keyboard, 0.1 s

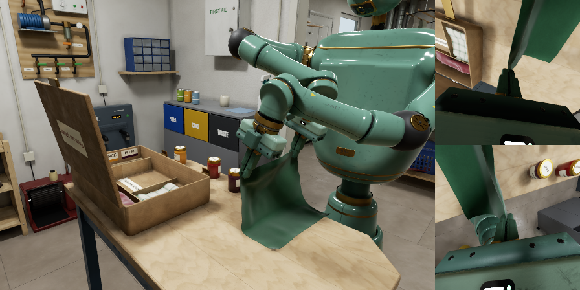R 236 269 799, -21 95 23, -65 -31 70, 2. L 73 269 644, -33 94 10, 65 30 -70, 2. Base. Camera 438, 0 30 95, 100 -1 0

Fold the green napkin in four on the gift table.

R> a5 f7 w6 i1 j1 x2 L> a4 f7 w5 i1 j1 x1
